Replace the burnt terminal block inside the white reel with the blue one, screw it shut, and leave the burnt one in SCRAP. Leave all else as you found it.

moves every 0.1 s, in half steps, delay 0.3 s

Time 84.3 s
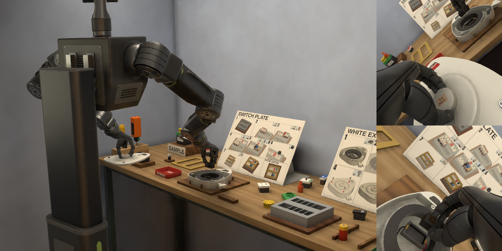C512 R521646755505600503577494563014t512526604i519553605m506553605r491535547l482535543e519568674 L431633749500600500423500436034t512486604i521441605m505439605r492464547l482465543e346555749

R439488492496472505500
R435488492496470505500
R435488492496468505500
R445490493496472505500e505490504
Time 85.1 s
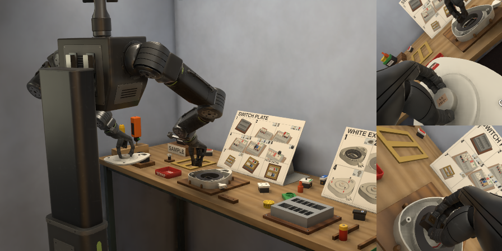C512 R505644754501600501559499580014t512526604i519553605m506553605r491535547l482535543e521567673 L431633749500600500423500436034t512486604i521441605m505439605r492464547l482465543e346555749

hold
hold
R501498497
Rt502508498i500494498m499497499r500501500 B503503505
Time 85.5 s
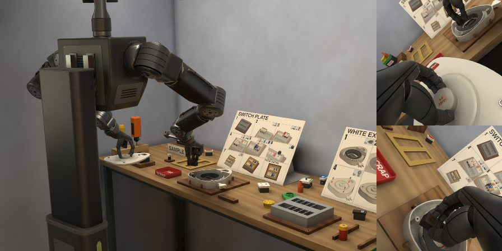C512 R502643754501600500555500584014t512526604i519553605m506553605r491535547l482535543e522566674 L431633749500600500423500436034t512486604i521441605m505439605r492464547l482465543e346555749

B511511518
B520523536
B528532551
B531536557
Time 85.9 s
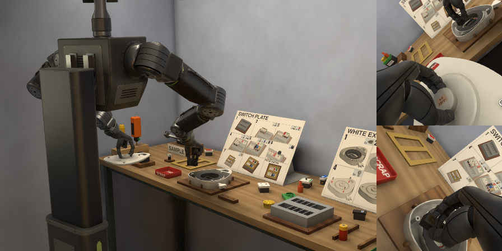C512 R502643755500600500554500584014t512526604i520553605m505553605r491535547l482535543e521566675 L430632750500600500423500436034t512486604i521441605m505439605r492464547l482465543e346555750

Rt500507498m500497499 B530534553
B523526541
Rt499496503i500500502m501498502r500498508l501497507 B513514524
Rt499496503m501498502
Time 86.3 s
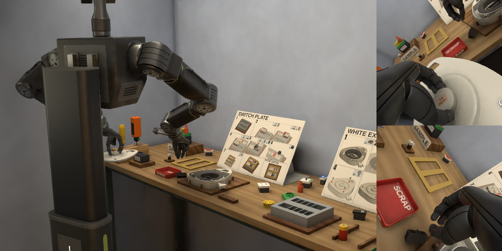C512 R484643780500600499543500590004t514533602i520547604m505551604r491536547l482535543e514566703 L414633766500600500432500426034t512486604i521441605m505439605r492464547l482465543e330555754

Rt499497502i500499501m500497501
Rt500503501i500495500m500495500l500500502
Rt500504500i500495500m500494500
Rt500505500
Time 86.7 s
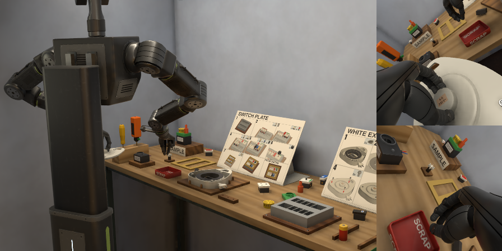C512 R471643795501600499535500594004t513532604i520547605m505549605r491534553l482533548e509566720 L402633775500600500438500421034t512486604i521441605m505439605r492464547l482465543e320555756

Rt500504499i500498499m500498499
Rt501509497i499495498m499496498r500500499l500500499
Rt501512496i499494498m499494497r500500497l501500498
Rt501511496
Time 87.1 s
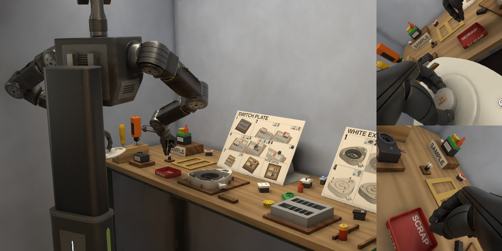C512 R472643793500600500535500594000t513534605i520544606m505544606r491534555l482533550e508566720 L403632773500600500438500421034t512486604i521441605m505439605r492464547l482465543e320555756

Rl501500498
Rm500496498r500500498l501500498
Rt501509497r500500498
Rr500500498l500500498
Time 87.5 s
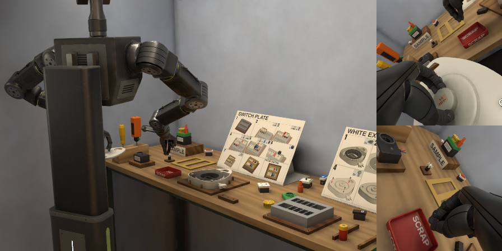C512 R472643794500600500535500594000t513537604i520542605m505542605r491534553l482533548e508566720 L403632774500600500438500421034t512486604i521441605m505439605r492464547l482465543e320555756

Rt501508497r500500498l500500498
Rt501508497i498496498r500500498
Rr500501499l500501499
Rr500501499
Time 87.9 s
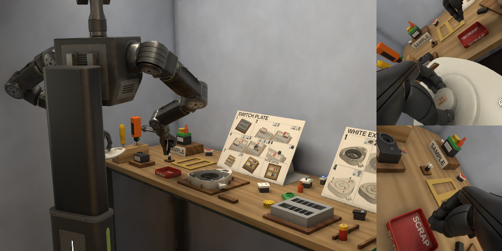C512 R471643794500600499535500594000t513537604i520542605m505542605r491534551l483533546e508566720 L403633774500600500438500421034t512486604i521441605m505439605r492464547l482465543e320555756

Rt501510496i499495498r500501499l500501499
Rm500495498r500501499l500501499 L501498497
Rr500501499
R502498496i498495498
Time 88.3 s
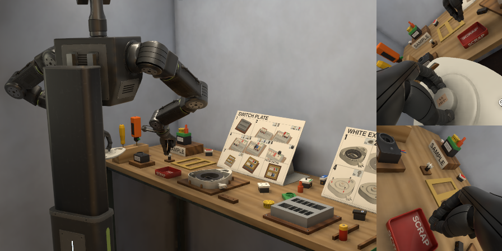C512 R472643794500600500535500594000t513537604i520542605m505542605r492534549l482534545e508566720 L403633774500600500438500421034t512486604i521441605m505439605r492464547l482465543e320555756

R519502496t500503499i500501500m500501499
R541506494500498500500t500485501i501515502m500516501r500498502l500500502
R568512492500494500500t499470501i500525501m500526501r500499506l501498504
R588516492501492502500t500470500i499528500m500525500r500499504l500498505
R605518488501492502500t500479499i499518499m499519499r500500503l500499504e546488472
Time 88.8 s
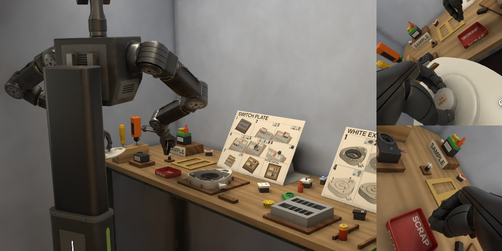C512 R472643794500600500535500594000t513537604i521542605m506542605r492535548l482534544e508566720 L403633774500600500438500421034t512486604i521441605m505439605r492464547l482465543e320555756

R614520488501492502500i499510499r500500502e544486472
R612520489500492500500e538486475
R609518491502492499500r500500502l501500501e532488479
R593516491502492499500
